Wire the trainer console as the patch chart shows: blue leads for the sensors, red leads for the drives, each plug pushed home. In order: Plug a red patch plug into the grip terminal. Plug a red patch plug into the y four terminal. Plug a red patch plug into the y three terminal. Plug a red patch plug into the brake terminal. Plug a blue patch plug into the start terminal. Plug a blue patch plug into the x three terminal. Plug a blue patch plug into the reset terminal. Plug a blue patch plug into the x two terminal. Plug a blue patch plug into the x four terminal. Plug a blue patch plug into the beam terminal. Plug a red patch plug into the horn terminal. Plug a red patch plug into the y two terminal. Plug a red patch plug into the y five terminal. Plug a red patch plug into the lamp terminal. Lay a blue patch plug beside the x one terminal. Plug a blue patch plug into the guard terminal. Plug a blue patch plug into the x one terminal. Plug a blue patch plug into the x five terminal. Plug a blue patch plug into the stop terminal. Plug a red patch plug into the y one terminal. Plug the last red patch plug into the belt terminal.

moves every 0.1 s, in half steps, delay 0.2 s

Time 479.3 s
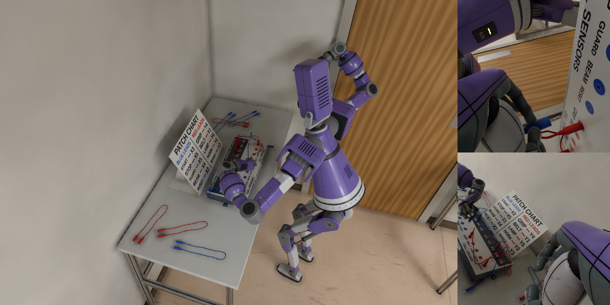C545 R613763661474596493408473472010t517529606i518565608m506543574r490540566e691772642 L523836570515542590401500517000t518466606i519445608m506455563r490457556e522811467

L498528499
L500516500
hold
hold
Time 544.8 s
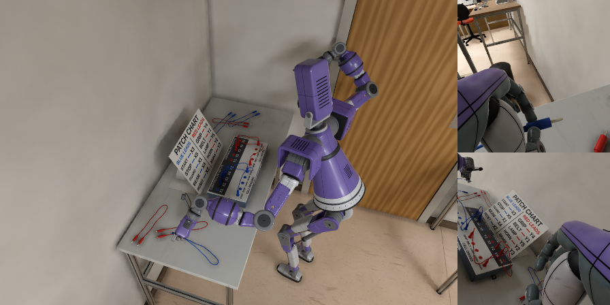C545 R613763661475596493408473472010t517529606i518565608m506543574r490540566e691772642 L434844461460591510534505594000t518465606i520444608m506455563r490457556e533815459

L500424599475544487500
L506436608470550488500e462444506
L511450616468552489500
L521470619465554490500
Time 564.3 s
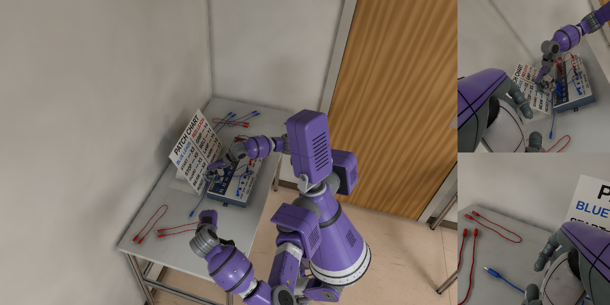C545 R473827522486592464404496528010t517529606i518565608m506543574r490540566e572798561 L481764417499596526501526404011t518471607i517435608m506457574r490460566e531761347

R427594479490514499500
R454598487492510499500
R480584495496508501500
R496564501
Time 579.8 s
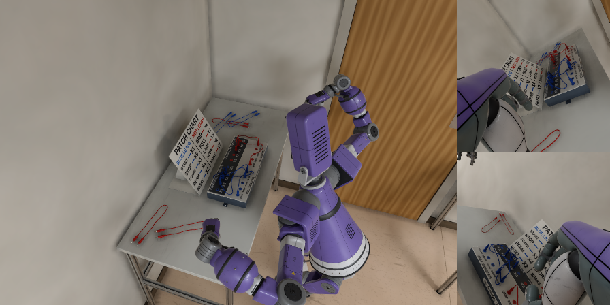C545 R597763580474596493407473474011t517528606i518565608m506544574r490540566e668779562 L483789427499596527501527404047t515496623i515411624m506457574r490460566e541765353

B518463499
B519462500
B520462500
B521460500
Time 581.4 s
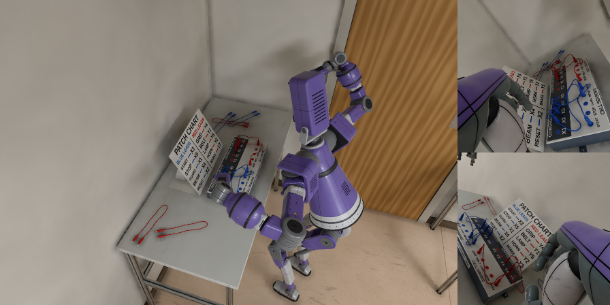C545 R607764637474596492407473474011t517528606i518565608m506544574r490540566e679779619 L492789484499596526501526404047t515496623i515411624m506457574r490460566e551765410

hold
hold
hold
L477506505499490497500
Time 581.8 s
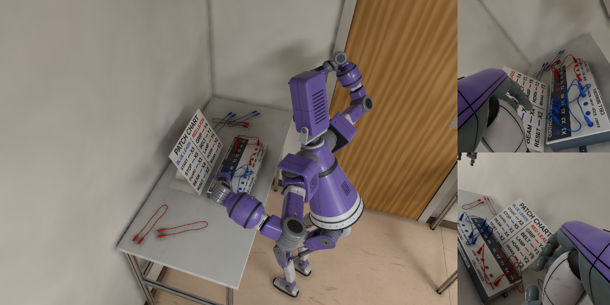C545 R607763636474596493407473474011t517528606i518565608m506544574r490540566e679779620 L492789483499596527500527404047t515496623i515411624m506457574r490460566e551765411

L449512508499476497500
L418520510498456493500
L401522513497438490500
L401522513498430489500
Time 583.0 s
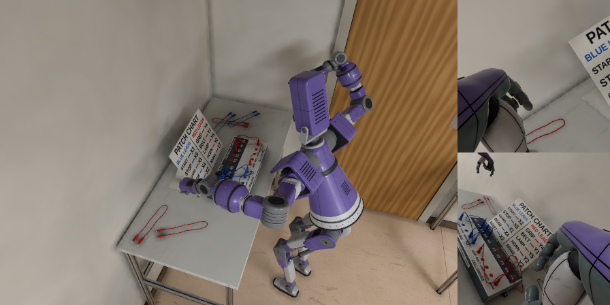C545 R607763636474596493407473474011t517528606i518565608m506544574r490540566e679779620 L451799487492597522591516461047t516496623i515411624m506457574r490460566e536746421

L441518488510426495500
L441520480511426498500
L446524471511424499500
L456530462513424500500
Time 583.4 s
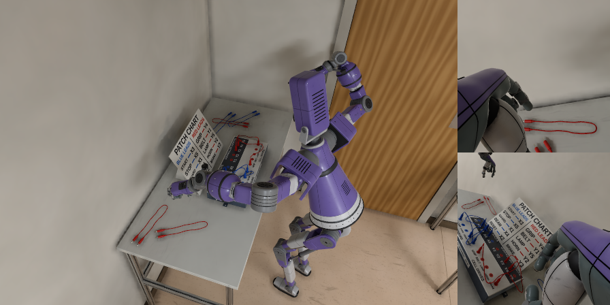C545 R608764637474596493407473474011t517528606i518565608m506544574r490540566e679779620 L438803486486596522599512510047t516496623i515411624m506457574r490460566e527737431

L467536455512424502500e458528519
L474546458512424502500e456526525
L482552465509428503500e453524533
L486562472511426506500e447526543
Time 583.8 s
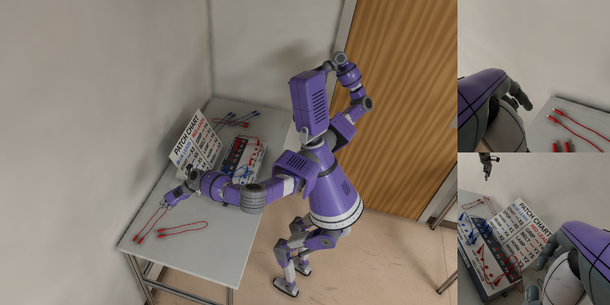C545 R607763636474596493407473474011t517528606i518565608m506544574r490540566e679779620 L430810477474595520580509559047t516496623i515411624m506457574r490460566e518744434

L489568477510426508500e445520557
L493578483510426508500e440520571
L496584486508428509500e441522579
L498598487508426509500e438538589
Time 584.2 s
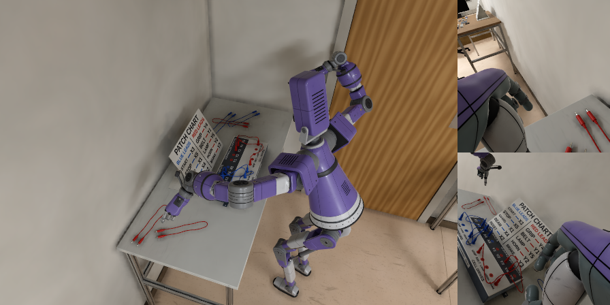C545 R607764636474596493407473474011t517528606i518565608m506544574r490540566e679779620 L426822472463592511540505592047t516496623i515411624m506457574r490460566e507749443

L498604489505430510500
L499588496504448508500e461566554
Re503498499 L501566503503468505500e479586506
L502550501503478503500e495598477
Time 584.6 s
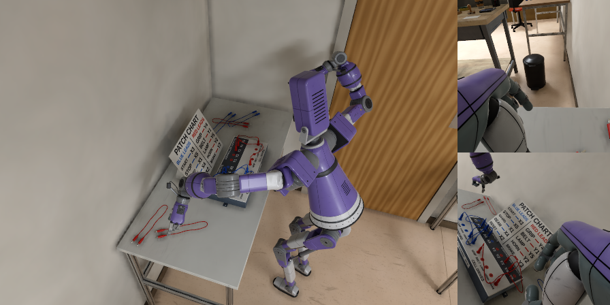C545 R607763637474596493407473474011t517528606i518565608m506544574r490540566e679779620 L425842469455589494490502599047t516496623i515411624m506457574r490460566e495756460

Re497502501 L502544494501484503500e498590480
L497534495e501556490
L498528499e501530498
L499512502e501512498
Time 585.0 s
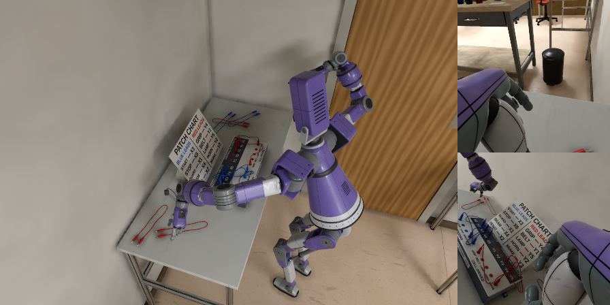C545 R608763636474596493407473474011t517528606i518565608m506544574r490540566e679779620 L425852468455588488475500597047t516496623i515411624m506457574r490460566e493774460

hold
L502500501500500500500
hold
hold
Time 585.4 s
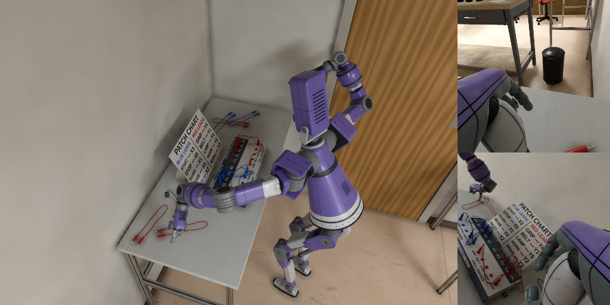C545 R608764636474596493407473474011t517528606i518565608m506544574r490540566e679779620 L425855468455588488475500597047t515496623i515411624m506457574r490460566e493778460

L484502497
L467506491e490498528
L455512489e485502544
L451518490499498502500e486508554
L462530494e488520553
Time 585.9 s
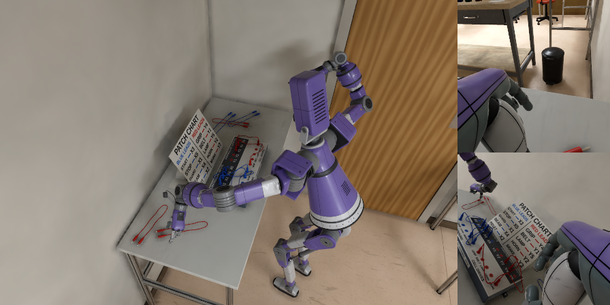C545 R608763636474596493407473474011t517528606i518565608m506544574r490540566e679779620 L423855467455588488475500597047t515496623i515411624m506457574r490460566e492778462

L473538497e492526548
L488538498500500500500e494522538
L496530499e496512530
L498516499e497504520
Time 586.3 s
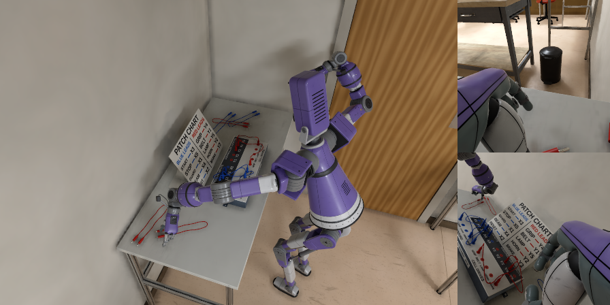C545 R607764637474596493407473474011t517528606i518565608m506544574r490540566e679779620 L414861466454588488474500597047t515496623i515411624m506457574r490460566e489781473

L499508502e497502514
L497502514e498500518
L494500525e498502531
L490500535e497506541
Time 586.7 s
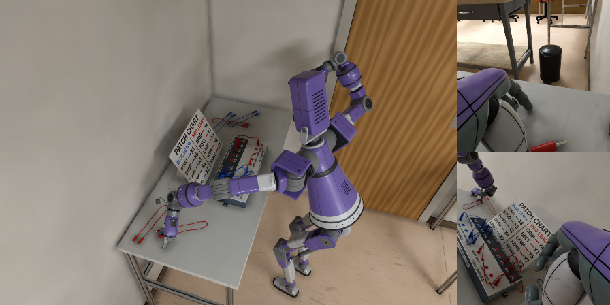C545 R608764637474596493407473474011t517528606i518565608m506544574r490540566e679779620 L414865466454588488474500597047t516496623i515411624m506457574r490460566e489783478

L494500532t499499499i500503496e497504541
L498502518t499495493i500509487e499502527
L498502506t500489484i502512484e500500513
L500508494t501490486i502510489e500502506
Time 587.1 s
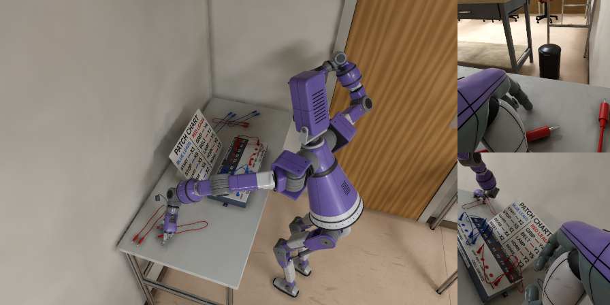C545 R607764637474596492407473474011t517528606i518565608m506544574r490540566e679779620 L412865471454588488474500597046t516495623i515412623m506457574r490460566e488783484

L501510492t501490491i502510496e501500511
L502512494t501490497i501510500e501500522
L501514498t501489499i500505500e502504530
L499512502i500505499e501506528
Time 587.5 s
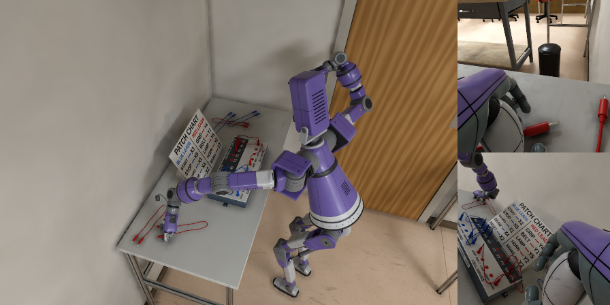C545 R607763636474596493407473474011t517528606i518565608m506544574r490540566e679779620 L412866471454588488474500597027t516483608i517426608m506457574r490460566e488784487

L500506500t500499498i501506497m500500499r500500499e501504522
Lt499506500i500502500m500499500r500501500e500500513
L500500500t500501500i500501501m500500501r500501500
Lt501498500i500499501m500500501r500500501
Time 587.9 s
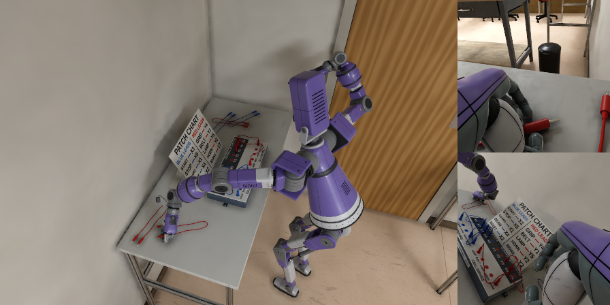C545 R607764637474596492407473474011t517528606i518565608m506544574r490540566e679779620 L412869471454588488474500597012t517473606i518434607m506457574r490460566e488784492

Lt501496500
Lt500497499i501504499m500500499r500499500
Lt500499500i500501500m500499500
Lt500496500i500505500m500499500
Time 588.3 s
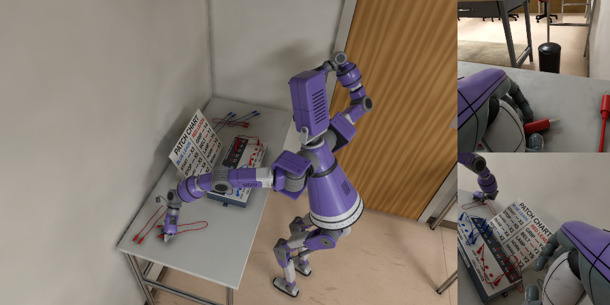C545 R607764636474596493407473474011t517528606i518565608m506544574r490540566e679779620 L412869471454588488474500597013t518473606i518435608m506457574r490460566e488785493

Lt500496501i500504501m500500501
Lt500496500i500505500
Lt500497500i501505500
Lt500497500i501505500
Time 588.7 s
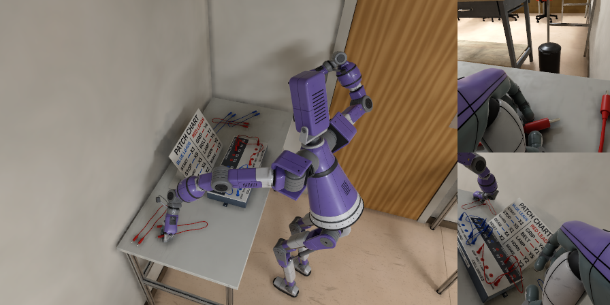C545 R607764636474596493407473474011t517528606i518565608m506544574r490540566e679779620 L412869471454588488474500597007t518470606i518439608m506456574r490459566e488785493

Lt500497500i501505500
Lt500501499i500501499
Lt500498498i500503498m500500498r500500499
Lt501494496i501506496m500500497r500500497
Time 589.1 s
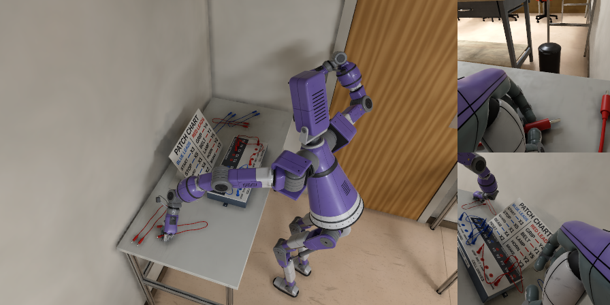C545 R608763636474596493407473474011t517528606i518565608m506544574r490540566e679779620 L412869471454588488474500597001t518466607i519444609m506457575r490459566e488784493

Lt501492496i501507496m500500497
Lm500500497r500500497
Lt500494498i501507497m500500497r500500497
Lt500497499i501505498m500500497
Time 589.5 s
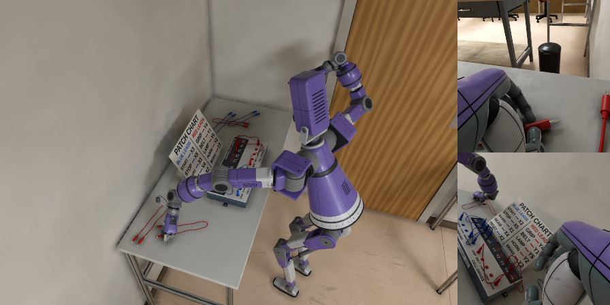C545 R607764636474596493407473474011t517528606i518565608m506544574r490540566e679779620 L412869471454588488474500597000t518466606i519444608m506456572r490459564e488785493

Lm500500497r500500497
Lm500500497
Lm500500497r500499497
hold
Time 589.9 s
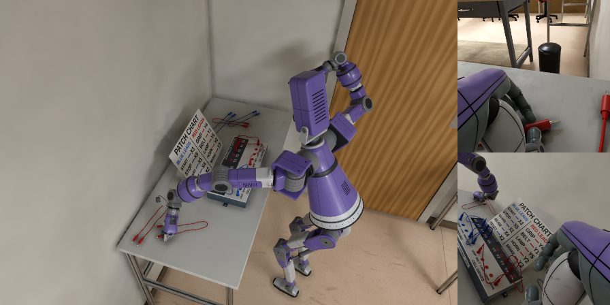C545 R608764636474596493407473474011t517528606i518565608m506544574r490540566e679779620 L412869471454588488474500597000t518466606i519444608m506456568r490459560e488784493

Lm500499498
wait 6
L498494499
L498486499
L501468498e495468484
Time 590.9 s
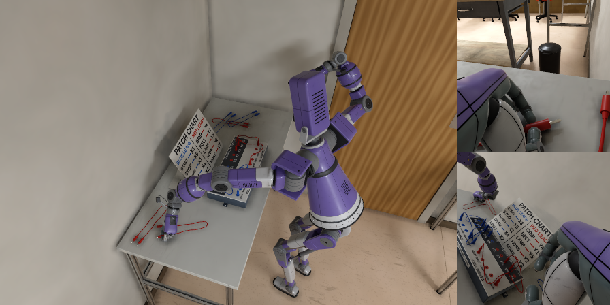C545 R608764636474596493407473474011t517528606i518565608m506544574r490540566e679779620 L412869471454588488474500597001t518466606i519444608m506455564r490458557e488784493

L501452496e495452471
L498434487501502496500r500499500e496442461
L496422473500504494500r500499499e500438456
L495406447498510487500t500496498i501505497m500500499e507428443
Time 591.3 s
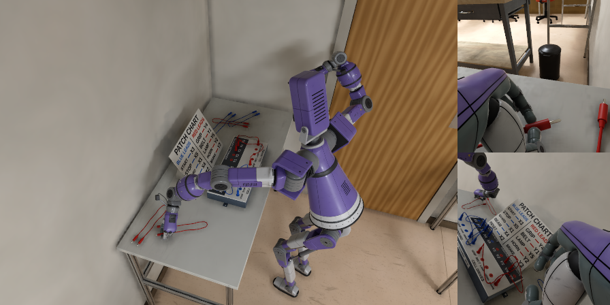C545 R607764637474596492407473474011t517528606i518565608m506544574r490540566e679779620 L412863471454588488474500597001t518466606i519444608m506455564r490458557e488778490

L498404425498514480500
L507410403501518473500i501506497m500500499
L517426394504520470500t500495497i501507496
L534446387506524464500t500494497r500499499
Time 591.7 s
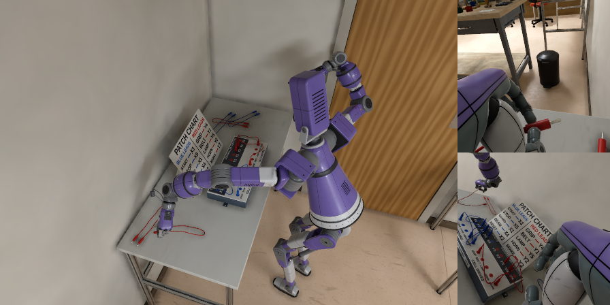C545 R607764637474596492407473474011t517528606i518565608m506544574r490540566e679779620 L412845461461592490480503598001t518466606i519444608m506455564r490457557e489765479

L549462386508528463500t501493496i502508495
L566474392516534459500t501492496i502509494
L578484408520540458500m500500499e561488394
L583490431524544460500e562488411
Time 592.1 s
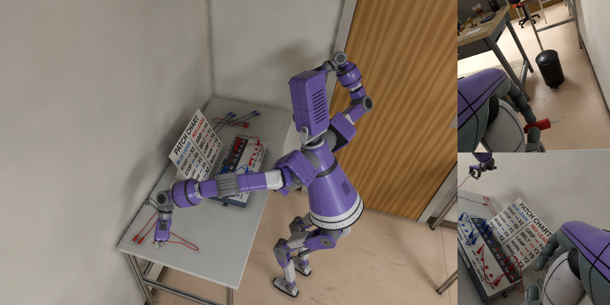C545 R607764637474596492407473474011t517528606i518565608m506544574r490540566e679779620 L419833439483599499498501600001t518466606i519445608m506455563r490457556e496756458

L587492449528548461500i501508495e561484426
L587494473533552465500e558480440
L587496492536554468500e555484449
L585498512537558472500e555484457
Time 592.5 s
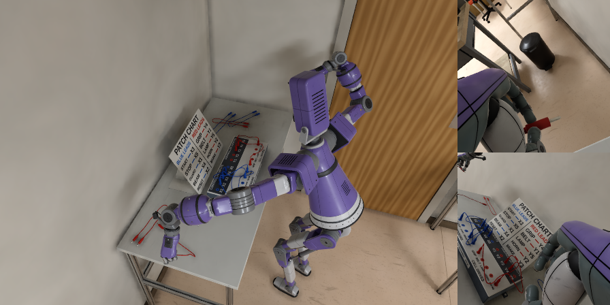C545 R607763636474596492407473474011t517528606i518565608m506544574r490540566e679779620 L437830424514598516526481595000t518466606i519445608m506455562r490456556e509754438

L582496532539560477500
L574498550539560484500
L568498567542564487500
L557498581541562493500
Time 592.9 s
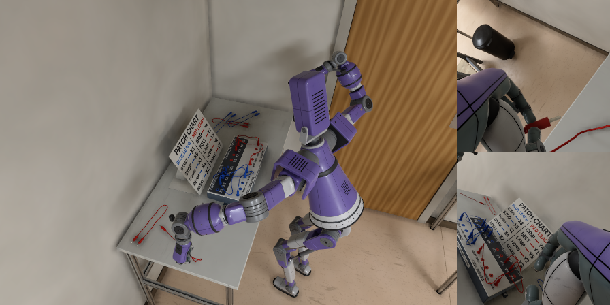C545 R608763636474596492407473474011t517528606i518565608m506544574r490540566e679779620 L455830427541587529553452570000t518466606i519445608m506455562r490456556e520750429

L551496593539562496500
L548496607540564501500
L544496614540564505500
L539498617541560510500
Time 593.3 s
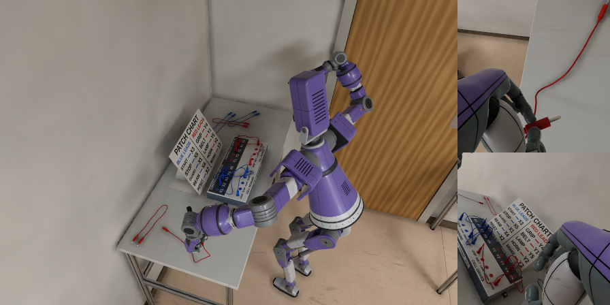C545 R607763636474596493407473474011t517528606i518565608m506544574r490540566e679779620 L469830442559575529571434525000t518466606i519445608m506455562r490456556e527750424

L537498622540560512500
L531498627539560515500
L525498627539556517500
L523498630540556520500
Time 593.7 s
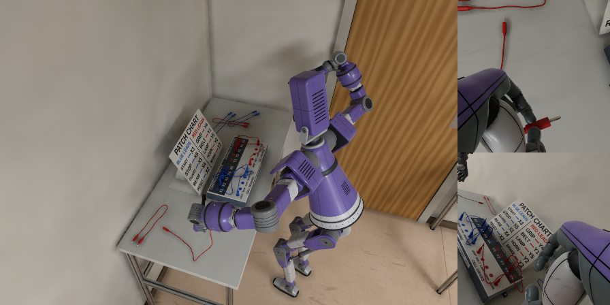C545 R608763636474596493407473474011t517528606i518565608m506544574r490540566e679779620 L478830466566572521574439473000t518466606i519445608m506455562r490456556e528755422

L522498630539554522500
L520500629538554525500
L521500632537552527500
L525498631538552530500
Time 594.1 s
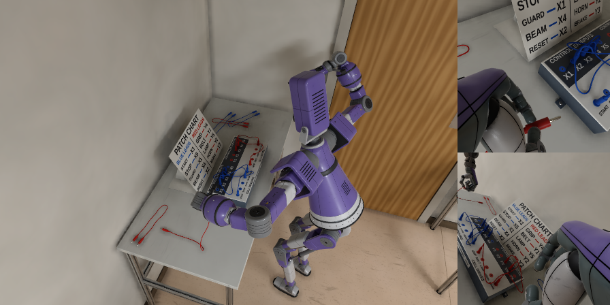C545 R607763636474596493407473474011t517528606i518565608m506544574r490540566e679779620 L483830492563576514562461431000t518466606i519445608m506455562r490456556e522765423

L527494627538550530500
L525496627538550532500
L525502627537550534500
L527508625538548536500
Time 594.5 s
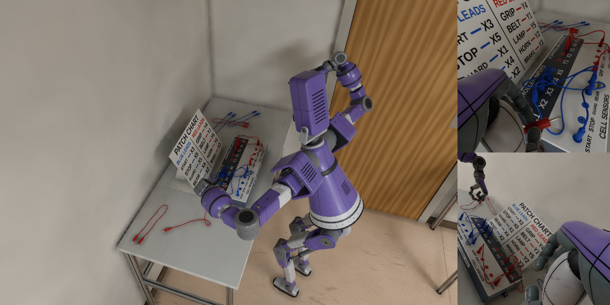C545 R607763636474596493407473474011t517528606i518565608m506544574r490540566e679779620 L487830518552584513535493407001t518466606i519445608m506455562r490456556e513779430

L533510627540548537500
L535514626542546539500e467572584
L536514620540546539500
L539516617541546541500
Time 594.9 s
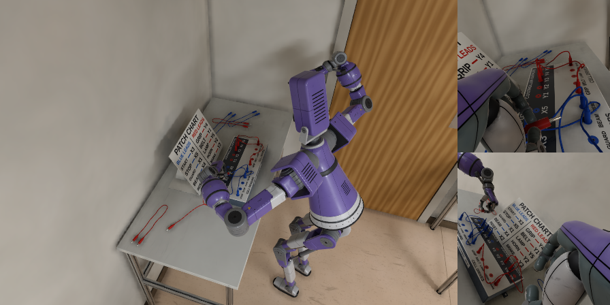C545 R607763636474596493407473474011t517528606i518565608m506544574r490540566e679779620 L493831545536591521498524403001t518466606i519445608m506455562r490456556e503796445

L541518615540544543500
L546518608542544544500
L550516601542544544500e504548588
L556514595542544544500e507542585
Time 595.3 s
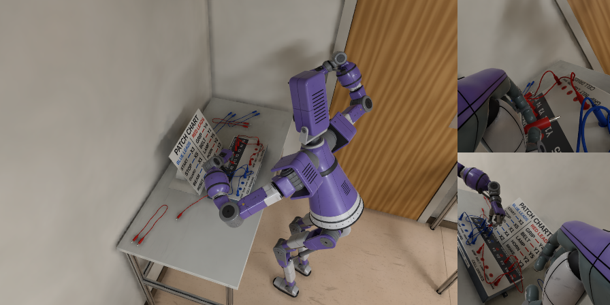C545 R607764636474596493407473474011t517528606i518565608m506544574r490540566e679779620 L500834570519590539458543420001t518466606i519445608m506455562r490456556e499809464

L560508592543542546500e512538582
L566504586543542546500e517536580
L567496577544542544500t499493497e519526576
L571488571544542544500
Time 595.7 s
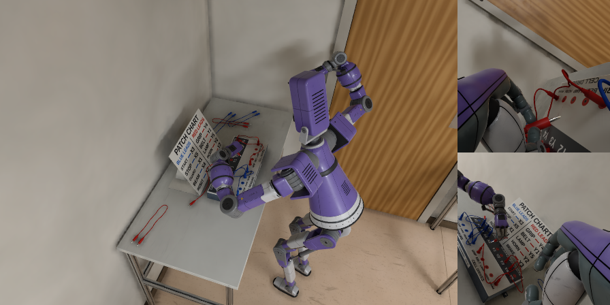C545 R607764636474596493407473474011t517528606i518565608m506544574r490540566e679779620 L510837591508580560424544452001t518466606i519445608m506455562r490456556e501819482

L574480567544542544500t499495498i501506497
L581466559544542544500t499496498i501505497
L584454552544542544500t500497498
L569474534535532535500m500500501
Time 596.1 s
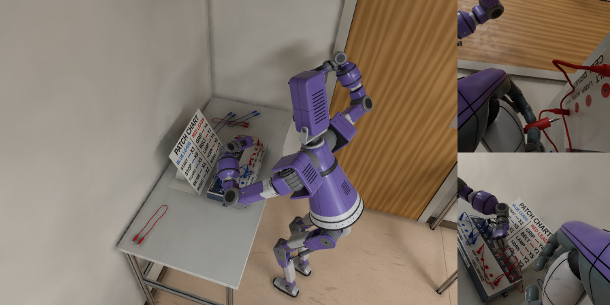C545 R607763636474596493407473474011t517528606i518565608m506544574r490540566e679779620 L525834607507560580404525489001t518466606i519445608m506455562r490456556e505823497

L539510517521518520500t500496498i501506496
L515536505508508507500t500495498i502507496
L504536499t499497499i501505497
L501524498500500500500r500501501
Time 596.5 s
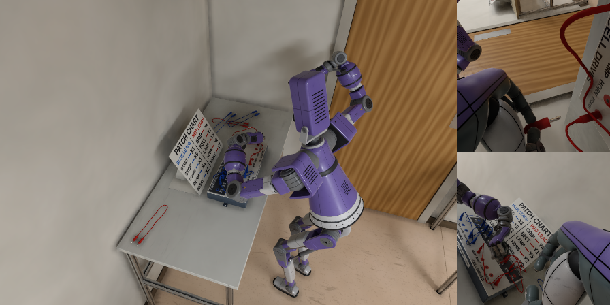C545 R608764637474596493407473474011t517528606i518565608m506544574r490540566e679779620 L538829615514542590401501515001t518466606i519445608m506455563r490456556e508825507

hold
Lm500500501
hold
hold
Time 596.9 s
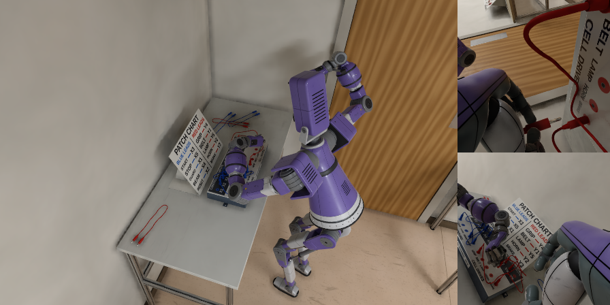C545 R608764636474596493407473474011t517528606i518565608m506544574r490540566e679779620 L539834615514541590401500516001t517466606i519445608m506455563r490457556e510827506

L500506500499500497500e497498497
L500516500499500496500
L500532500500500494500
L500542500500500494500
L501542498
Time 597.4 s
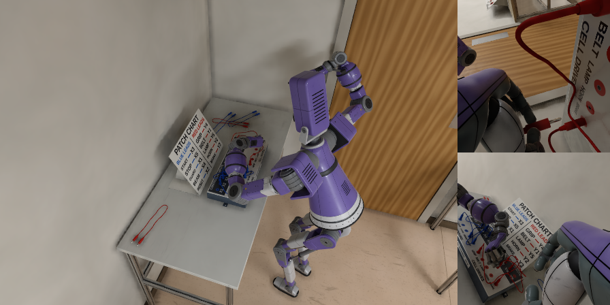C545 R607764636474596493407473474011t517528606i518565608m506544574r490540566e679779620 L539836615515541590401502516001t517466606i519445608m506455564r490457557e510827506

L501532498
L501520498
hold
hold
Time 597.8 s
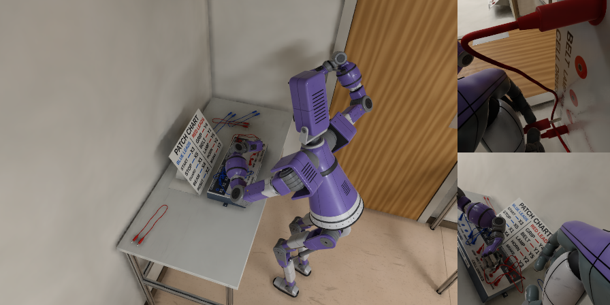C545 R608763637474596493407473474011t517528606i518565608m506544574r490540566e679779620 L539843615516540590401504516001t517466606i519445608m506455564r490457557e513830505

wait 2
L499502502
L499504504
L499508502
L500508500
